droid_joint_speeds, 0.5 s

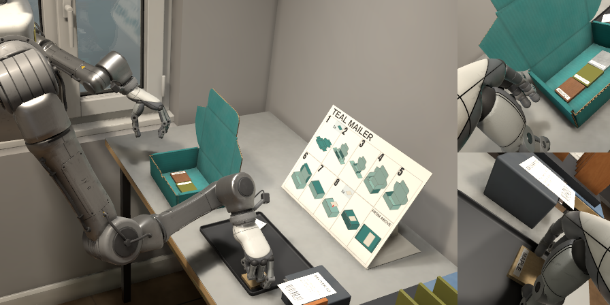R joints 17 16 -21 82 -15 -103 105, 572 -365 749, 0 -2 -100, 6 -100 2, 28, tips 14 19 123, 17 81 124, 7 47 74, -11 43 66. L joints 14 62 -49 129 23 -52 59, 491 240 863, -5 -17 -98, -97 26 0, 53, tips 13 -16 134, 25 -85 136, 6 -86 135, -11 -86 131. Torso joints 791. Base. Camera -51 -1369 1775, 40 77 -50, 91 -42 8

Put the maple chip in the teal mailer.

[0.05, 0.03, 0.08, 0.32, -0.02, -0.33, -0.19, 0.90, -0.001, 0.006, -0.001, 0.000, -0.008, -0.001, 0.000, 0.000, -0.009, 0.000, 0.003, -0.006, 0.00, 0.00, 0.00, 0.00, 0.00, 0.00, 0.00, 0.49, 0.000, 0.000, 0.000, 0.000, 0.000, 0.000, 0.000, 0.000, 0.000, 0.000, 0.000, 0.000, 0.000, 0.000, 0.000, 0.000]
